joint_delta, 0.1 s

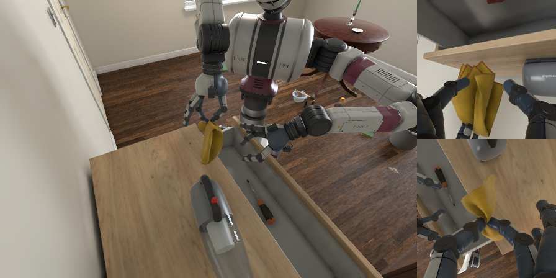R joints 168 1 23 116 -16 -37 101, 475 -108 381, 25 5 -97, 36 -93 5, 0, tips 0 -9 145, 23 78 145, 0 8 147, -23 77 145. L joints 86 53 89 126 -98 -33 -89, 470 21 272, 25 -78 -58, 95 30 0, 49, tips 0 34 145, 23 -102 129, 0 -33 147, -23 -100 132. Torso joints 242. Camera 962 45 826, -65 -21 -73, -31 95 0

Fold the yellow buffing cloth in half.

R498480490483512491534500t500528483i500500500m500459469r500500500 L446487516519328550647501t500500500i500500500m500499500r500496496
